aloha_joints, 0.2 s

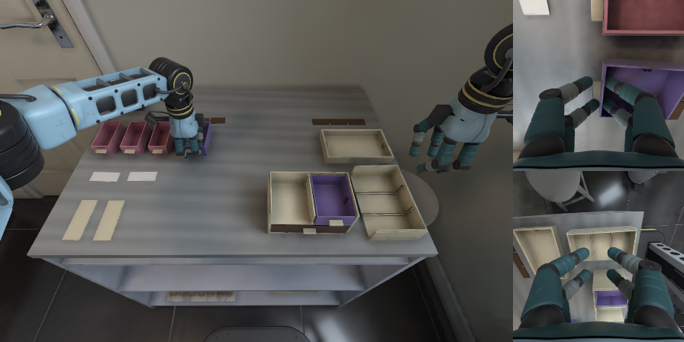R joints 82 73 -71 109 -88 102 38, 435 -338 167, 0 1 -100, -100 4 1, 24, tips 19 -20 131, 19 20 131, -19 20 131, -19 -20 131. L joints 88 26 -103 63 -85 77 37, 586 175 28, 0 0 -100, 100 0 0, 14, tips 18 15 130, 19 -16 131, -19 -6 129, -19 13 130. Torso joints 632. Base. Head 0 53. Camera 128 -1 534, 60 0 -80, 0 -100 0
[1.540, 0.449, -1.801, 1.094, -1.484, 1.339, 0.642, 0.13, 0.018, 0.015, 0.130, 0.019, -0.016, 0.131, -0.019, -0.006, 0.129, -0.019, 0.013, 0.130, 1.438, 1.275, -1.238, 1.907, -1.533, 1.776, 0.669, 0.21, 0.019, -0.020, 0.131, 0.019, 0.020, 0.131, -0.019, 0.020, 0.131, -0.019, -0.020, 0.131, 0.632, 0.000, 0.000, 0.000, -0.001, 0.920]

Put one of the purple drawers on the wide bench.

[1.540, 0.448, -1.801, 1.094, -1.483, 1.339, 0.642, 0.33, 0.018, 0.027, 0.130, 0.019, -0.027, 0.131, -0.019, -0.025, 0.130, -0.019, 0.025, 0.130, 1.438, 1.275, -1.238, 1.907, -1.533, 1.776, 0.669, 0.21, 0.019, -0.021, 0.131, 0.019, 0.021, 0.131, -0.019, 0.021, 0.131, -0.019, -0.020, 0.131, 0.632, 0.000, 0.000, 0.000, -0.002, 0.920]
